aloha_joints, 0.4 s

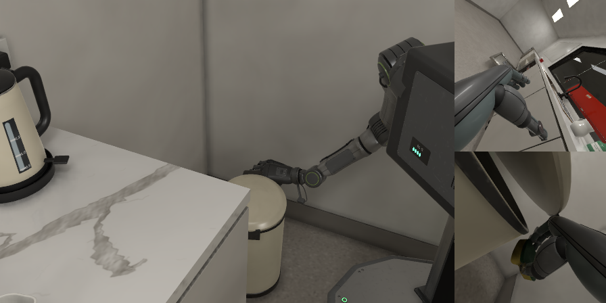R joints -27 30 67 70 32 -48, 259 -731 319, 31 -62 -72, 81 -22 54, 41, tips 18 22 148, 25 81 150, 5 82 150, -15 75 145, -33 76 130. L joints 6 49 138 -6 -66 145, 609 442 906, 93 -36 0, -36 -93 6, 114, tips 18 13 147, 25 -124 148, 5 -124 149, -15 -125 145, -33 -123 122. Torso joints 485. Camera 847 701 1539, -25 -78 -57, -95 31 0
[0.102, 0.856, 2.405, -0.109, -1.152, 2.524, 1.00, 0.018, 0.013, 0.147, 0.025, -0.124, 0.148, 0.005, -0.124, 0.149, -0.015, -0.125, 0.145, -0.033, -0.123, 0.122, -0.468, 0.527, 1.174, 1.230, 0.565, -0.840, 0.36, 0.018, 0.022, 0.148, 0.025, 0.081, 0.150, 0.005, 0.082, 0.150, -0.015, 0.075, 0.145, -0.033, 0.076, 0.130, 0.485]

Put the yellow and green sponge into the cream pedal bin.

[0.101, 0.857, 2.405, -0.108, -1.152, 2.524, 1.00, 0.018, 0.013, 0.147, 0.025, -0.124, 0.148, 0.005, -0.124, 0.149, -0.015, -0.125, 0.145, -0.033, -0.123, 0.122, -0.565, 0.558, 1.461, 1.571, 0.548, -1.201, 0.23, 0.018, 0.030, 0.148, 0.025, 0.077, 0.149, 0.005, 0.079, 0.149, -0.015, 0.074, 0.145, -0.033, 0.077, 0.130, 0.485]
